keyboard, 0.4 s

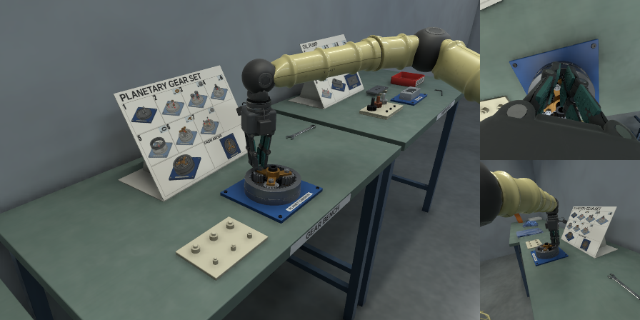R 49 452 913, 1 100 0, 94 -1 33, 12. Base. Camera 530, 0 44 90, 100 0 0

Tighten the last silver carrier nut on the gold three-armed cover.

> d9 w1 e27 x12
